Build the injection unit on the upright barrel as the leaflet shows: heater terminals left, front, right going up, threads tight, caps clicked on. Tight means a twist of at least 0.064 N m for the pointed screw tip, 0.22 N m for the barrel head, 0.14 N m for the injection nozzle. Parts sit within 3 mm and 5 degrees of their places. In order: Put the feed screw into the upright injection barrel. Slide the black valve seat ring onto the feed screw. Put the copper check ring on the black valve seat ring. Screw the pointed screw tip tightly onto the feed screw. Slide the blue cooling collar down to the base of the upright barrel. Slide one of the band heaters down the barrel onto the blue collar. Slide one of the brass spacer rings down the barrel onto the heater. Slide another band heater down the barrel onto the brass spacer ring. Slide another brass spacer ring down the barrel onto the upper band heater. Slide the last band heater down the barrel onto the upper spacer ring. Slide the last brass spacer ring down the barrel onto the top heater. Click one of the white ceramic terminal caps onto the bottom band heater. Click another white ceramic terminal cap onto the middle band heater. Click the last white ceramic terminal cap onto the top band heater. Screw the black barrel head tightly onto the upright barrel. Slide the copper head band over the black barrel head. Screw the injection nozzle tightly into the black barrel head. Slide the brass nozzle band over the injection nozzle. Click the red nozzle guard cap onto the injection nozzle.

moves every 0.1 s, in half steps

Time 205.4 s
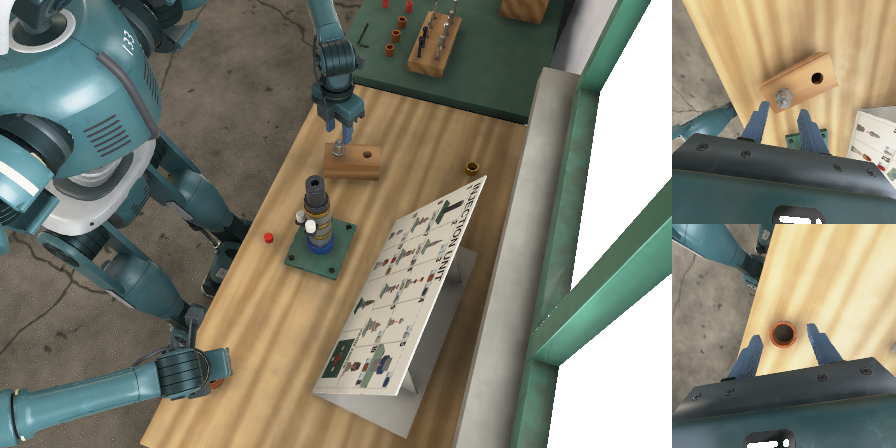C560 R436744318493595531598500521063e371666280 L498728442501600500569499428041e475659512

R492520489504492503500
R497512495502496502500
R498504500500498500500
R500500500
hold
hold
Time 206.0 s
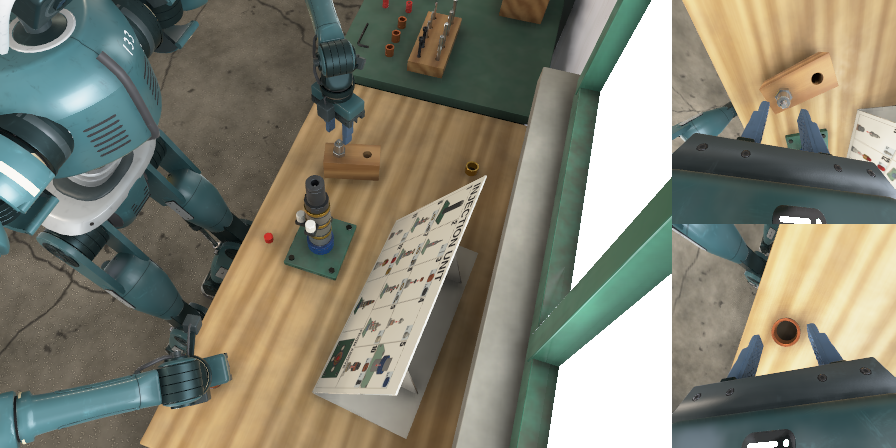C560 R435746317491594532597501524063e372667281 L498728442501600500569499428041e475659512

R501514504
R501528506
R501538506
R501538504e516510502
R499528504
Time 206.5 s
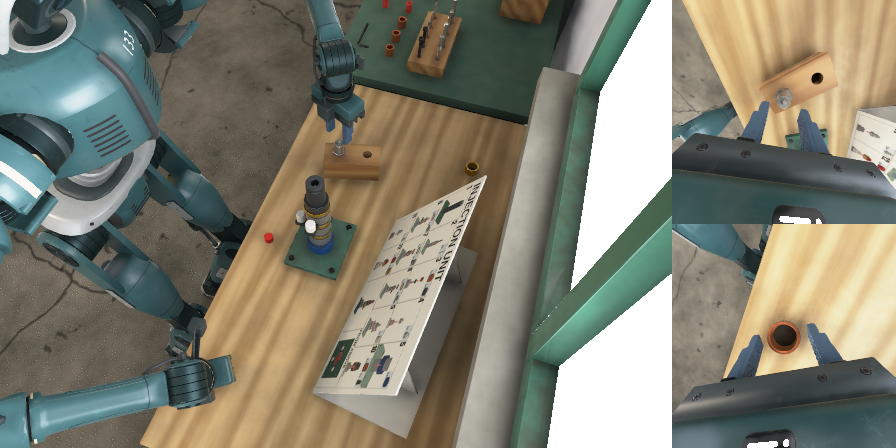C560 R436752318491594532597501524063e374669281 L498728442501600500569499428041e475659512

R500514502
hold
R500502500
hold
hold
R500500500500500500460
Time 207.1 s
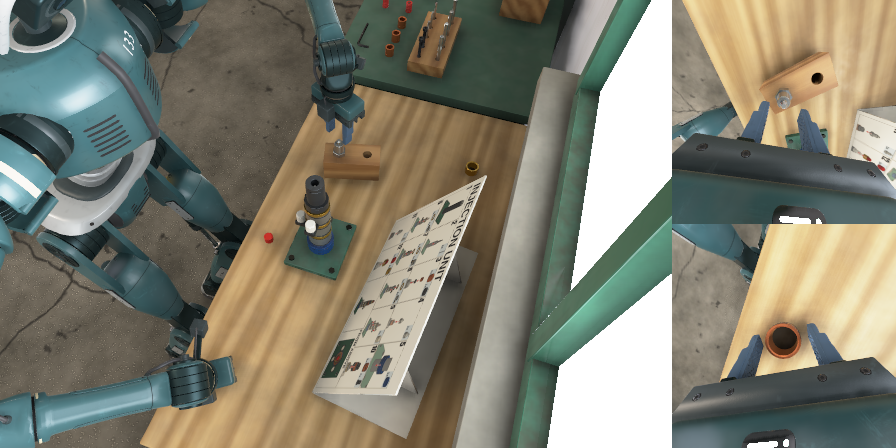C560 R435755319491594532597501524063e375670281 L498728442501600500569499428041e475659512

R500500500500500500460
R500500500500500500460
R500500500500500500460
R500500500500500500490
R500500500500500500490
R500498500500500500490 L500502500
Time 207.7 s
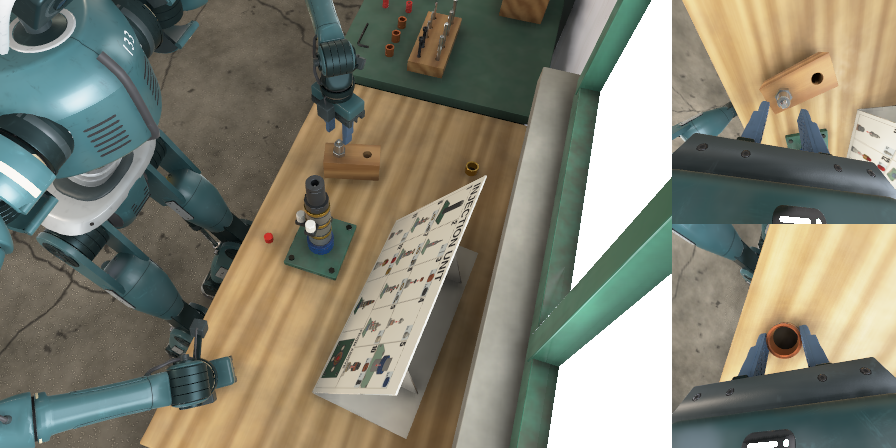C560 R435755319491594532597501524043e375670281 L498728442501600500569499428041e475659512

R500486500 L500510500
R504472503 L500522502
R514454516500502500500 L498536502
R526438532500506500500 L498544500
R534426545500508500500 L500540498
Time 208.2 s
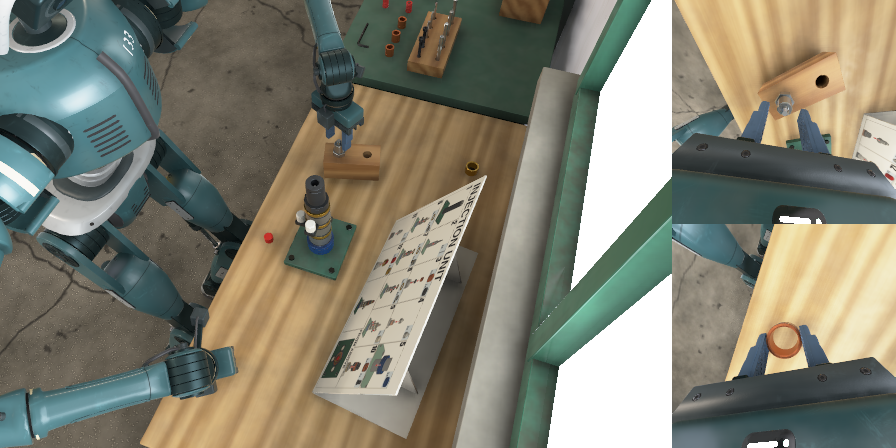C560 R438746322492595532598500522043e375667281 L497735442501600500569499428041e475661511

R536424556500506500500 L500528498
R542424563500506500500 L500520500
R543428565502506500500 L500512500
R545430565502506500500e561488509
R549426570500506500500e571482512
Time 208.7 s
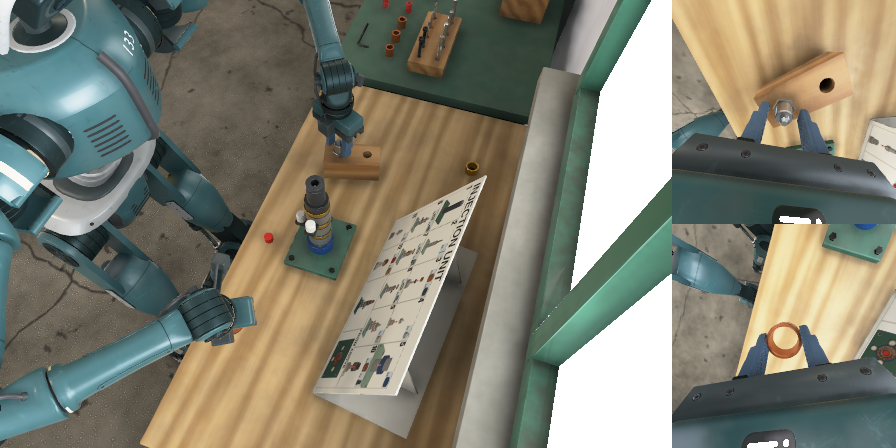C560 R449726338494594532599501516043e387665282 L497739441501600500569499428041e476663510

R548430572500506500500e574480517
R546434571502506500500
R547436569500508500500
R547436567500508500500
R551436566500506500500
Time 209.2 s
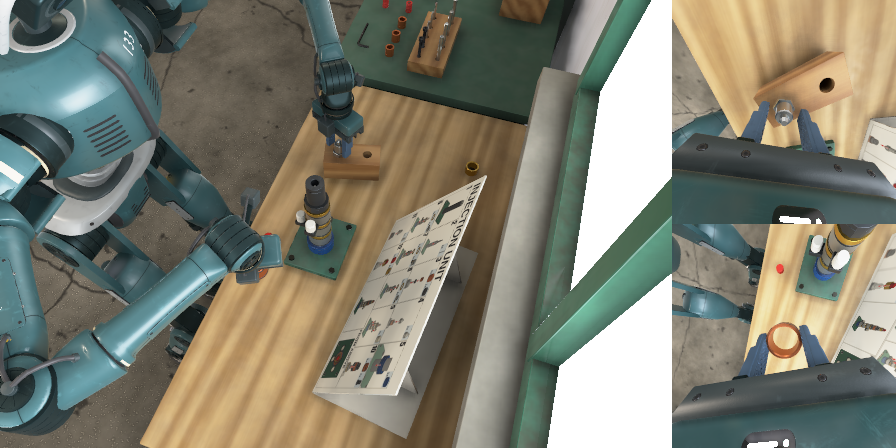C560 R462708356496595532599501510043e407660288 L497739441501600500569499428041e476663510

R555436568502506500500
R556440573500508498500
R558444577500508498500
R557448581500508498500
R555456583500508500500
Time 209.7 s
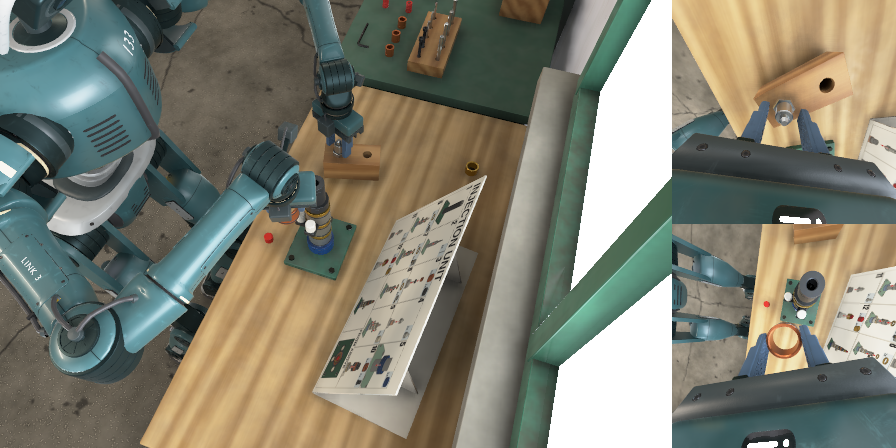C560 R477693376498595532600501503043e427653302 L497739441501600500569499428041e476663511

R551468578500508500500
R544484563500508498500
R531504539502506498500
R518520519502504498500 L500500500
R509522507
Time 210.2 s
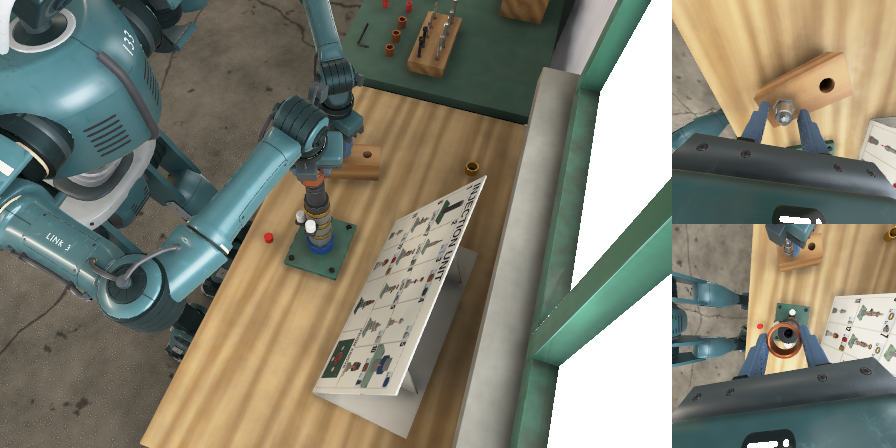C560 R487690390500594533600501498043e438651315 L497739441501600500569499428041e476663511

R502514500500502500500e500498500
hold
hold
R500500500
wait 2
R500504500
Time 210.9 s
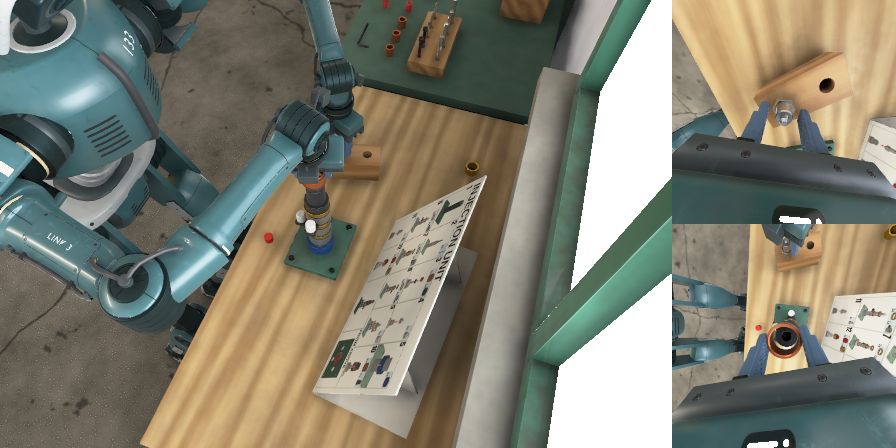C560 R487692390500594533600501497043e438651315 L497739442501600500569499428041e476663511

R500506500
R500508500
R500510500
R500510500
R500508500
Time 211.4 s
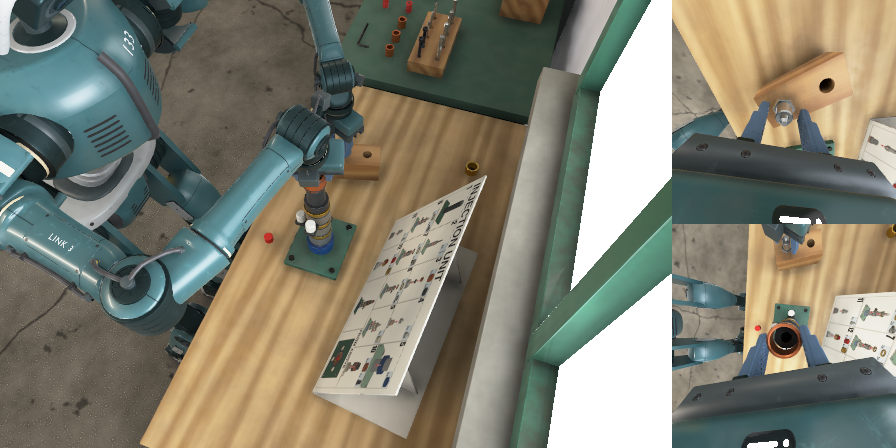C560 R487695390500594533600501497043e438652315 L497739442501600500569499428041e476663511

R502508500
R502508500
R502508500
R502510498
R500510500
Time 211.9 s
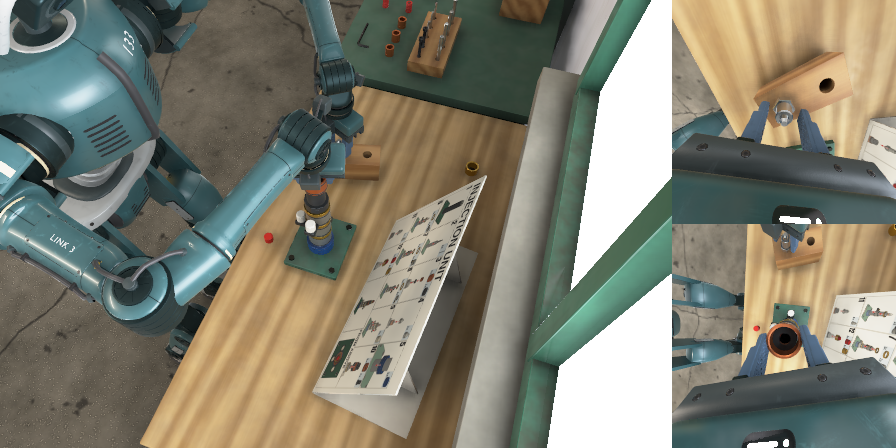C560 R487697390500594533600501497043e438653315 L497739442501600500569499428041e476663511

R500510500
R500510500
R500510498
R498510498
R498512500
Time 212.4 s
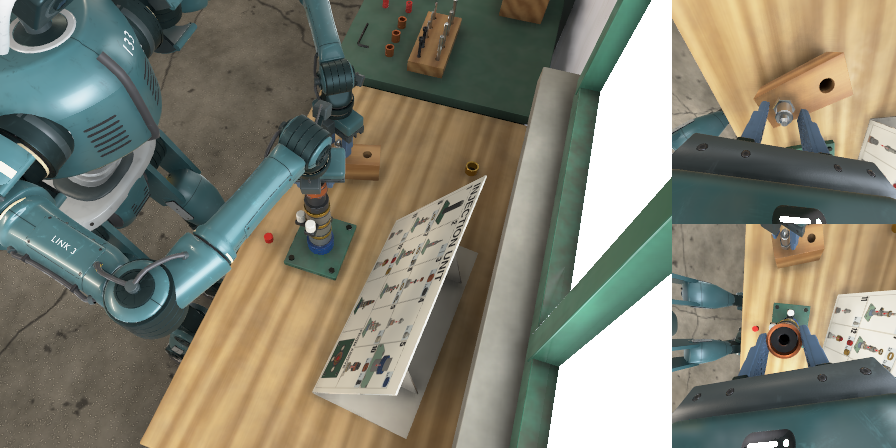C560 R487699390500594533600501497043e437655315 L497739442501600500569499428041e476663511

R500512500
R500510500
R500510500
R500510500
R502510500
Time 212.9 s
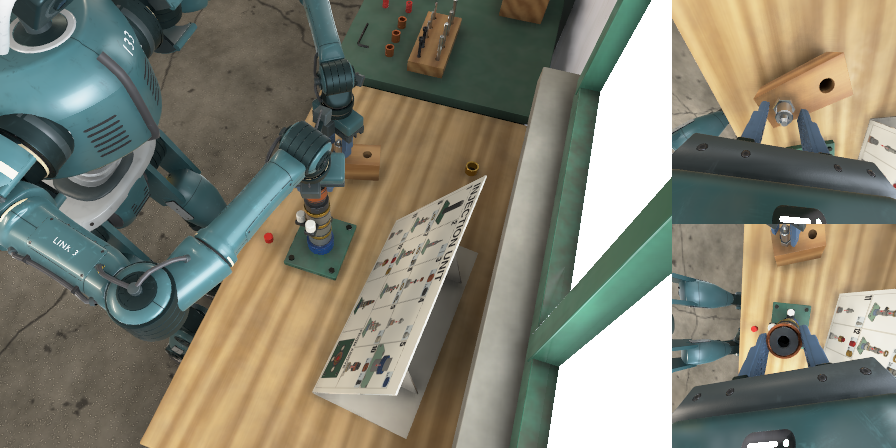C560 R487703390500594533600501497043e437656315 L497739442501600500569499428041e476663511

R500510500
R500510500
R500512500
R500512500
R500512500
